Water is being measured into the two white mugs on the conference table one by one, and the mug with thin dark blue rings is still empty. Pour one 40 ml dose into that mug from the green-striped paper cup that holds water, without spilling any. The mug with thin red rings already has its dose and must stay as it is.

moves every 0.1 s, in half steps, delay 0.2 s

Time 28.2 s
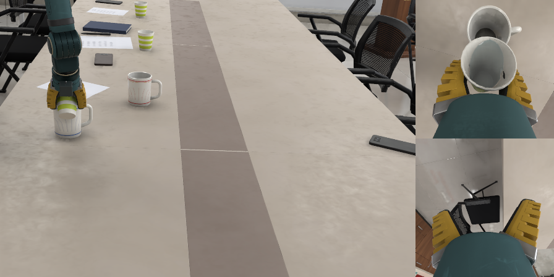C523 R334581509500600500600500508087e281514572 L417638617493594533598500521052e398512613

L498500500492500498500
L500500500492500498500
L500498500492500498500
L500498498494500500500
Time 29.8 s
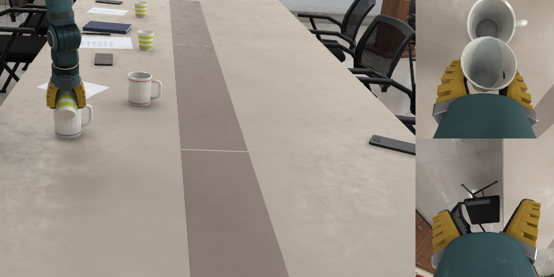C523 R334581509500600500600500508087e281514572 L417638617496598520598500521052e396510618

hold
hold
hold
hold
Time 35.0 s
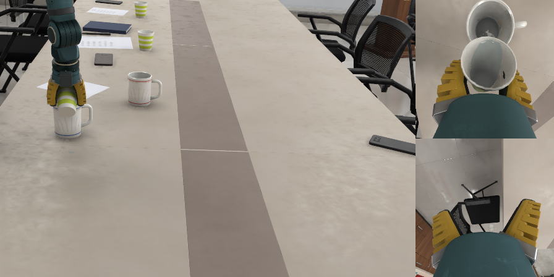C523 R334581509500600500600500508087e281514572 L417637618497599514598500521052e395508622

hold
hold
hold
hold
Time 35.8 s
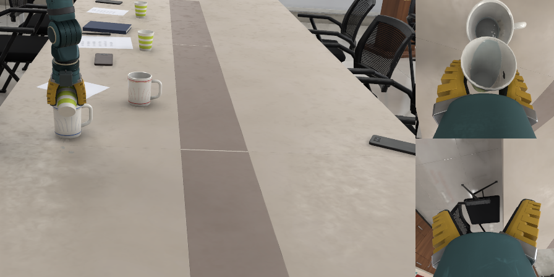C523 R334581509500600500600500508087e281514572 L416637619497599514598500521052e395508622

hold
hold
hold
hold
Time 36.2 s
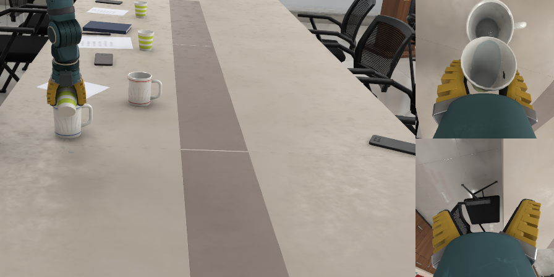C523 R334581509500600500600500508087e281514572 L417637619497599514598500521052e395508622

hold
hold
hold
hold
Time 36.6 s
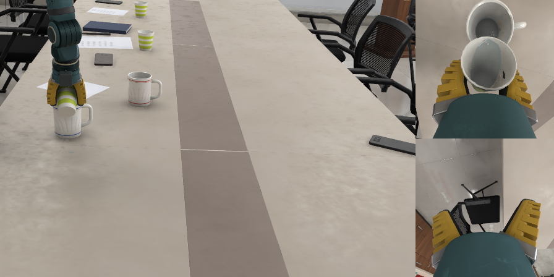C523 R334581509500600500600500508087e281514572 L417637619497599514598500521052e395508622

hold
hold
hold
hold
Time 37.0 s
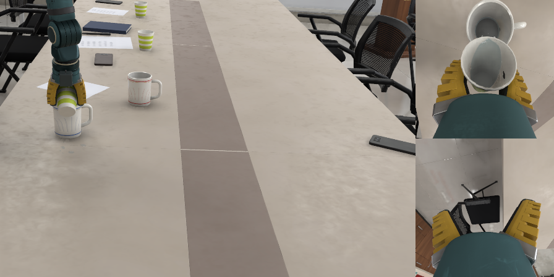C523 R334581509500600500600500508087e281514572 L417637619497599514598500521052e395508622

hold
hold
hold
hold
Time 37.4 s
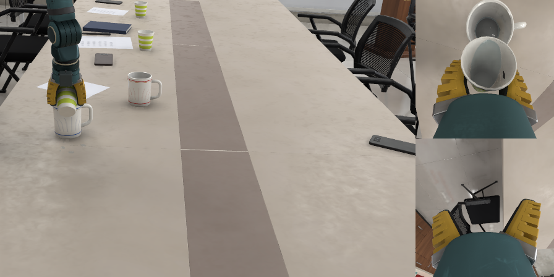C523 R334581509500600500600500508087e281514572 L417637619497599514598500521052e395508622

hold
hold
hold
hold
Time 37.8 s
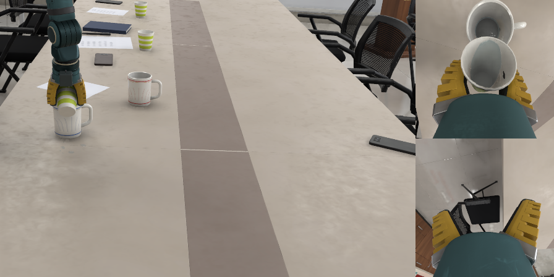C523 R334581509500600500600500508087e281514572 L417637619497599514598500521052e395508622

hold
hold
hold
hold
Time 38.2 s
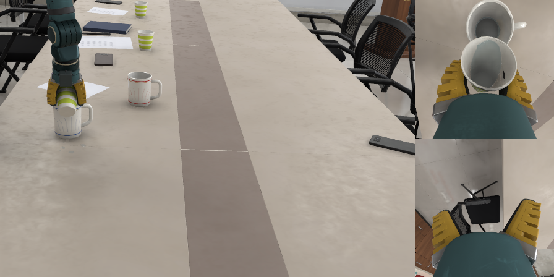C523 R334581509500600500600500508087e281514572 L417637619497599514598500521052e395508622

hold
hold
hold
hold
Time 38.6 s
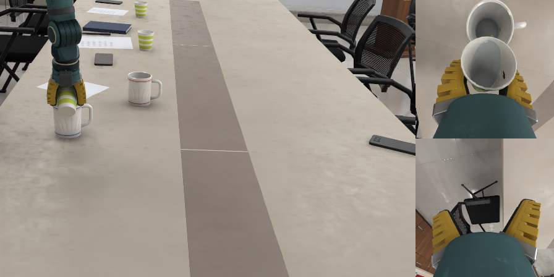C523 R334581509500600500600500508087e281514572 L417637619497599514598500521052e395508622

hold
hold
hold
hold
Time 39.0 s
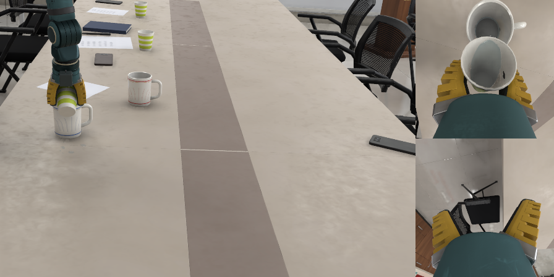C523 R334581509500600500600500508087e281514572 L417637619497599514598500521052e395508622

hold
hold
hold
hold
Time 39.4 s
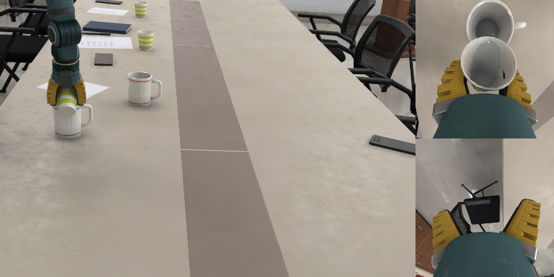C523 R334581509500600500600500508087e281514572 L417637619497599514598500521052e395508622

hold
hold
hold
hold
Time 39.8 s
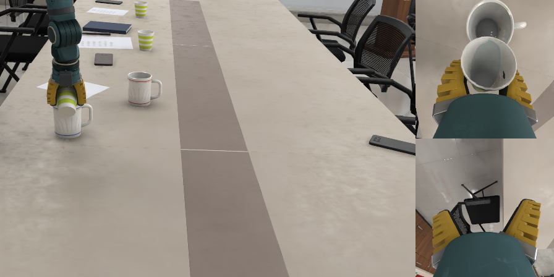C523 R334581509500600500600500508087e281514572 L417637619497599514598500521052e395508622

hold
hold
L500500500498500500500
hold
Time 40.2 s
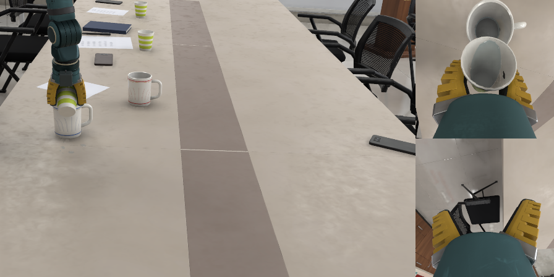C523 R334581509500600500600500508087e281514572 L417637619497599514598500521052e395508622

hold
L498498500
hold
L500500500
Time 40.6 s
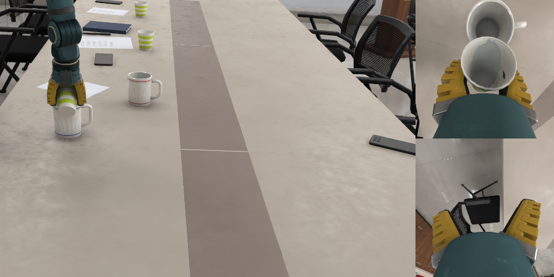C523 R334581509500600500600500508087e281514572 L417637619497599513598500521052e395508622

hold
hold
hold
hold
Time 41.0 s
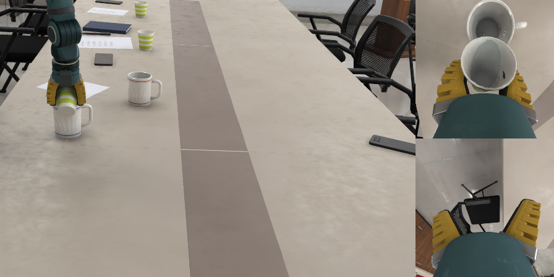C523 R334581509500600500600500508087e281514572 L416637619497599513598500521052e395508622

hold
hold
hold
hold
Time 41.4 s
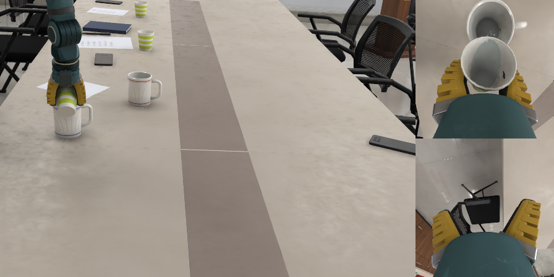C523 R334581509500600500600500508087e281514572 L416637619497599513598500521052e395508622

hold
hold
hold
L500500500504500500500
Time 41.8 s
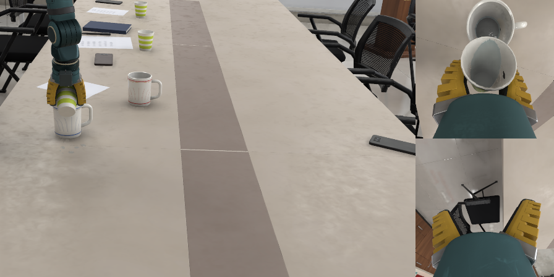C523 R334581509500600500600500508087e281514572 L416637619497599513598500521052e395508622

L500500500506500500500
L500500500510500502500
L500502498512500502500
L500502498516500503500
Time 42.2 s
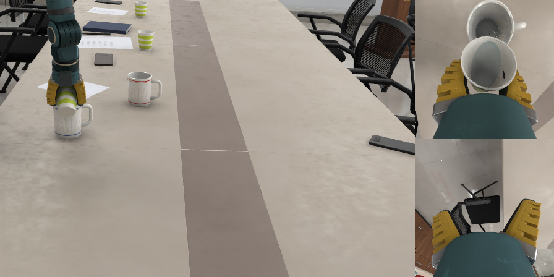C523 R334581509500600500600500508087e281514572 L416637619497599516598500521052e395508621

L500500498518500505500
L500500498518500505500
L502502496520500505500
L502504494524500505500
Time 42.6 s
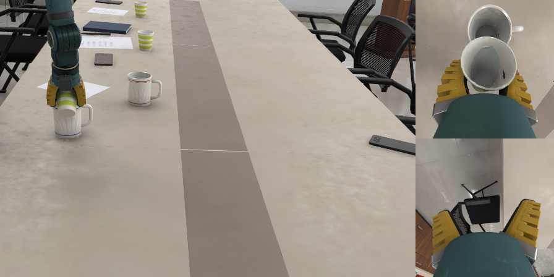C523 R334581509500600500600500508087e281514572 L416637618494596527598500521052e396510617

L500504492526500505500
L500502490526500505500e513524468
L503502486526500505500
L503502484526500507500
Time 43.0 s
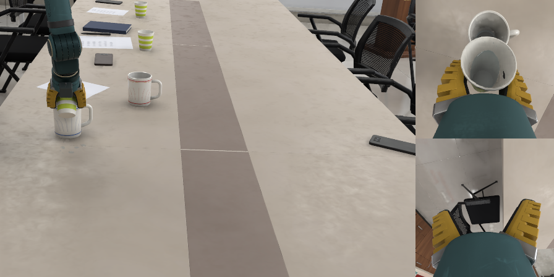C523 R334581509500600500600500508087e281514572 L417638617491590542598500521052e398514610

L503504482526500507500
L503504482526500505500
L503504484526500505500
L503504486526500505500
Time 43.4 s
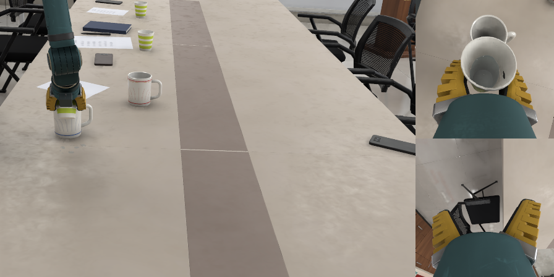C523 R334581509500600500600500508087e281514572 L417638614487580559598500521052e401520601

L502504488524500505500
L502502492522500505500
L502502494522500505500
L502502494520500505500
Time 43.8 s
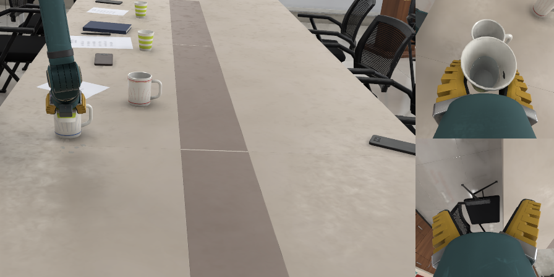C523 R334581509500600500600500508087e281514572 L418639611484567573598500521052e403527593

L502502494518500505500
L500500496516500505500
L500500500514500503500
L500500500510502502500
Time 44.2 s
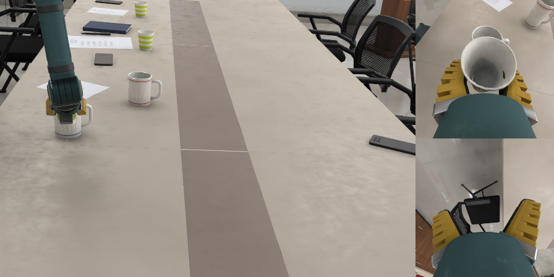C523 R334581509500600500600500508087e281514572 L418640609482554582598500522052e404534586

L502500500508500502500
L502500500506500500500
hold
hold
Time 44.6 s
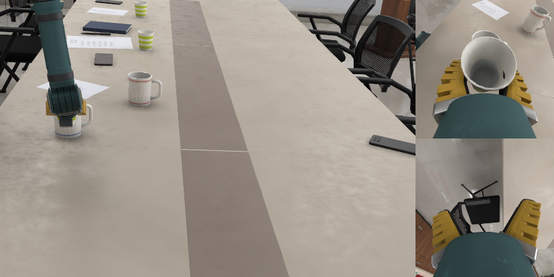C523 R334581509500600500600500508087e281514572 L418640609481547586598501521052e405537583

L502500500
L506500498500502500500
L512498496
L518498495500504500500
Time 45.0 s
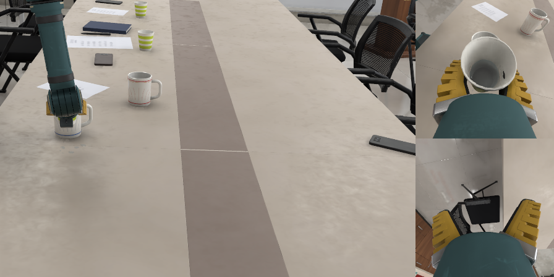C523 R334581509500600500600500508087e281514572 L419640609481546587598500521052e405538583

L526500495500506500500
L532500497500508500500
L538500497500508500500
L542500498500510500500
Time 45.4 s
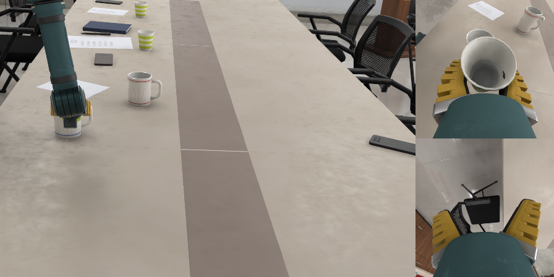C523 R334581509500600500600500508087e281514572 L422639608483546587598500519052e405539583

L548500502500512500500
L552500504500512500500
L556500508500512500500
L562500514500514500500
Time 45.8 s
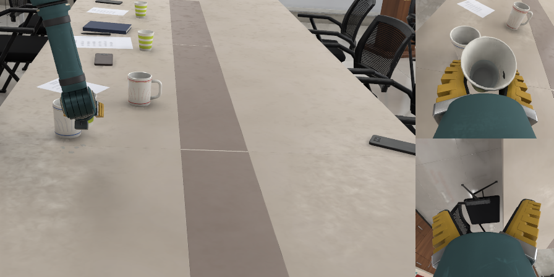C523 R334581509500600500600500508087e281514572 L432640608490546588599500511052e406541583

L565500520500516500500
L569502525500516500500
L573502529500516498500
L579502533500518498500
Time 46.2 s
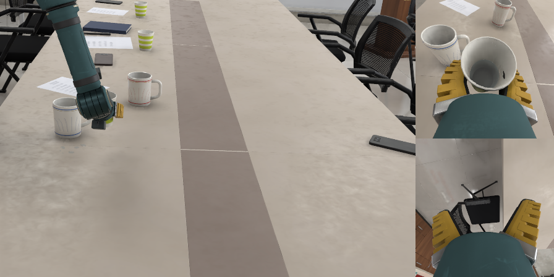C523 R334581509500600500600500508087e281514572 L445640611499546589600501501052e409543584

L579502537498518500500
L579502541498518500500
L578502545500518500500
L580504547500520500500
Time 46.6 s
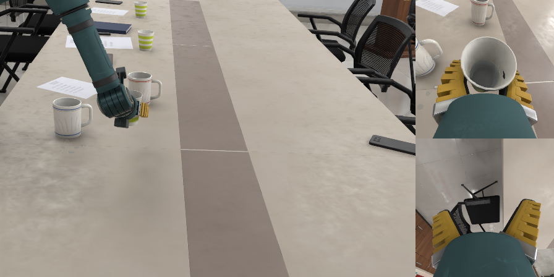C523 R334581509500600500600500508087e281514572 L462640618510546588599501489052e413547587

L580504547500520500500
L582504551500520498500
L582504555500520498500e527522535
L576506555498520500500
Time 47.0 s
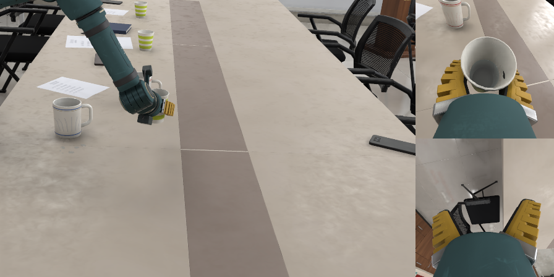C523 R334581509500600500600500508087e281514572 L479641628521546586597501476052e418552592

L574508555498520500500
L570510553500520500500
L568510550500520498500
L564510550500520498500
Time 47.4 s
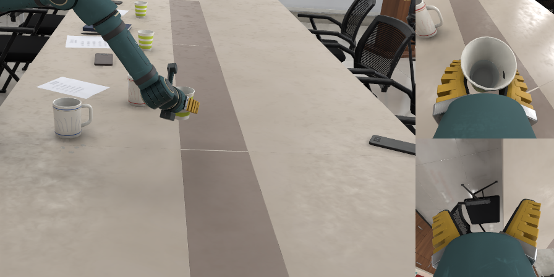C523 R334581509500600500600500508087e281514571 L497642640533546582592501462052e423557599

L558512548498520500500
L554514546498520500500
L549514540500518500500
L547512538500518500500
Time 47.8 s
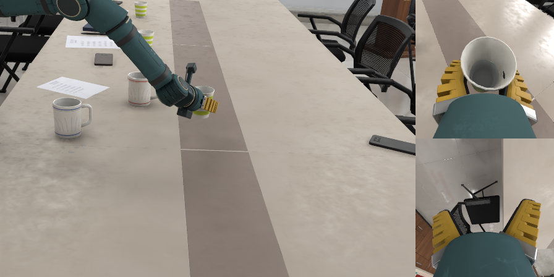C523 R334581509500600500600500508087e281514572 L511645651545546577586501449052e428564606

L543514534498516498500
L537516529498516498500
L531516523500516500500
L529514521500514500500
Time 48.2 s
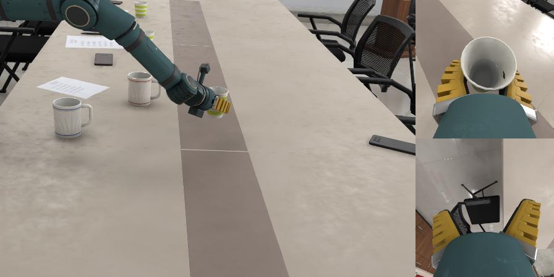C523 R334581509500600500600500508087e281514571 L521648660554546571579501439052e431571613

L525514517500514500500
L521516515500514500500
L518518511500512500500
L514516510498510498500
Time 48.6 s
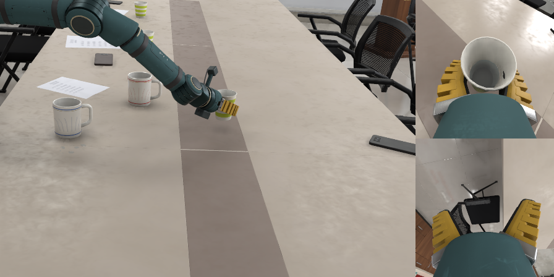C523 R334581509500600500600500508087e281514571 L527651665561546564572501431052e432577617

L510514506498508498500
L510512504500508500500
L506514504500506500500
L504514504500504500500
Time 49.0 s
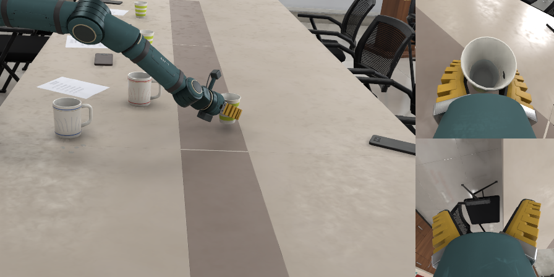C523 R334581509500600500600500508087e281514571 L530654667566546559567500425052e432582619

L504512502500504500500
L502512502
L500510502
L500506500
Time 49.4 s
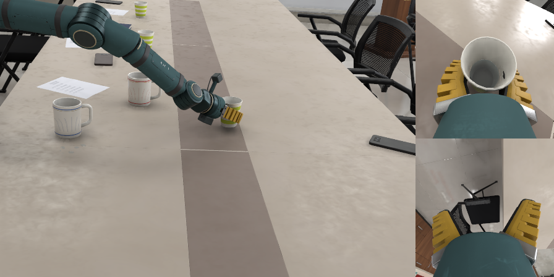C523 R334581509500600500600500508087e281514571 L531658667569546557564500423052e432586620

L500506500
L500506500
L500506500
hold
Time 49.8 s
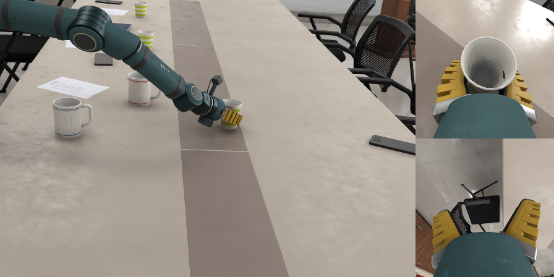C523 R334581509500600500600500508087e281514571 L532659668569546556563500423052e432587621

hold
L500502500500500500534
hold
hold
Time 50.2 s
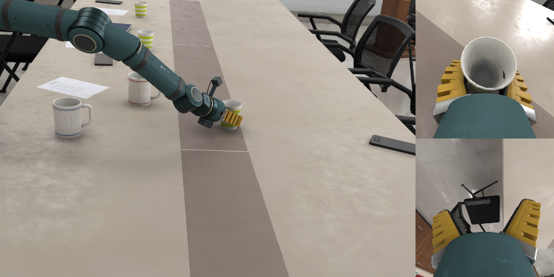C523 R334581509500600500600500508087e281514571 L532660668569546556563500423052e432588621

hold
L500500500
hold
hold
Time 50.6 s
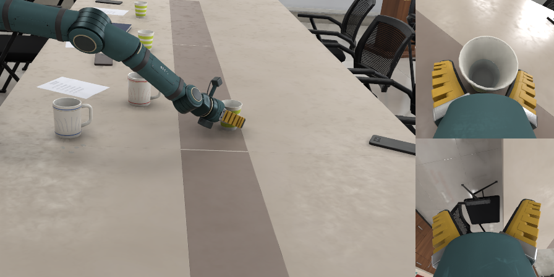C523 R334581509500600500600500508087e281514571 L532660668569546556563500423087e432589621

hold
hold
hold
hold
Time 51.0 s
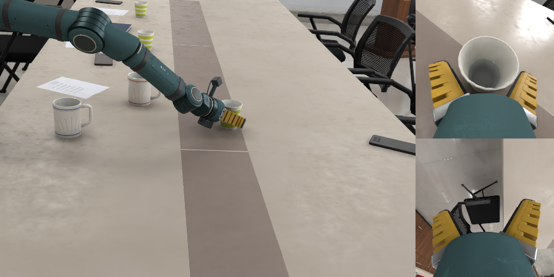C523 R334581509500600500600500508087e281514571 L532660668569546556563500423087e432588621

hold
hold
L498498498
L494496494
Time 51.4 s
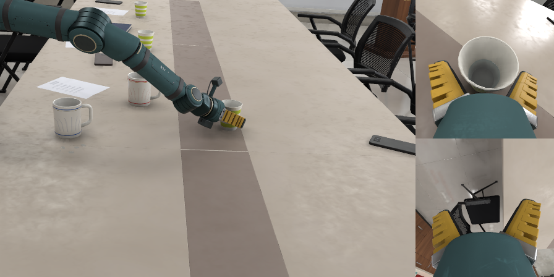C523 R334581509500600500600500508087e281514571 L532660668569546556563500423087e432588621

L488492490
L484488487
L479484483
L475482479
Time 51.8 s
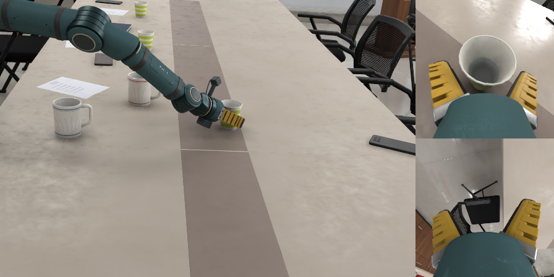C523 R334581509500600500600500508087e281514571 L530659667569546556563500423087e432587619

L469480475e491460464
Re500502500 L467476473
L463472471
L455478466500498502500
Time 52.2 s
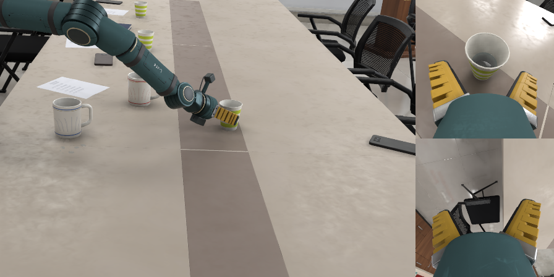C523 R334581509500600500600500508087e281513571 L525656662569546556563500423087e431580611

L457462462498492504500
L453464464496486506500
L451462462494482506500e480430487
L449462458492476510500
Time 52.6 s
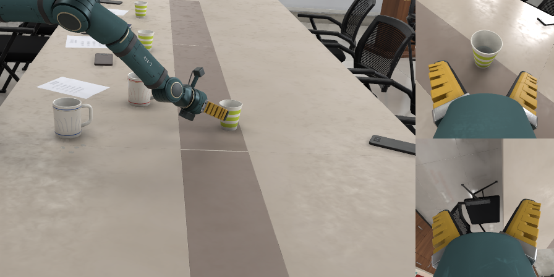C523 R334581509500600500600500508087e281514571 L516649655567547557565500424087e427569602

L449460458490470512500
L449460458488466512500
L450458454486466511500
L448456454486466511500
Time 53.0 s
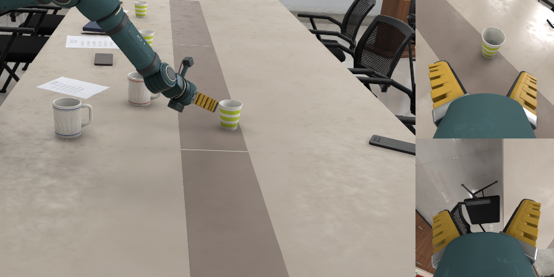C523 R334581509500600500600500508087e281514572 L505641646554554564577500436087e422553600

L448456456486468509500
L448458456488472508500
L453462460490476506500
L457460462490480506500
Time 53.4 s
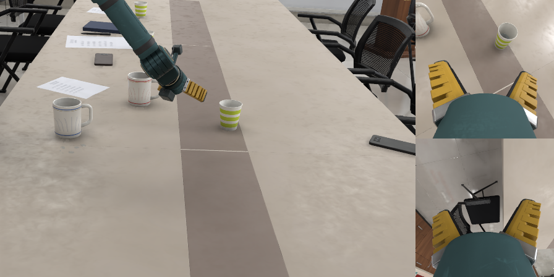C523 R334581509500600500600500508087e281514572 L495632638536563569589500454087e418540604

L461464467492486504500
L465468473496490502500
L471474475498492502500
L479480479
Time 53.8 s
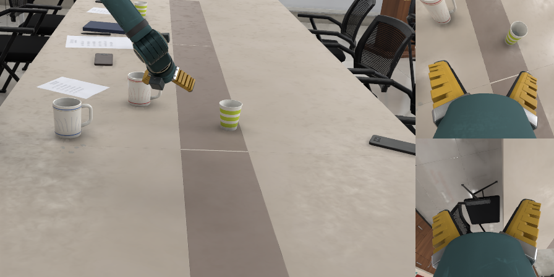C523 R334581509500600500600500508087e281514572 L484623628522570568595500469087e412531605

L485486483
L490490490
L494496496
hold
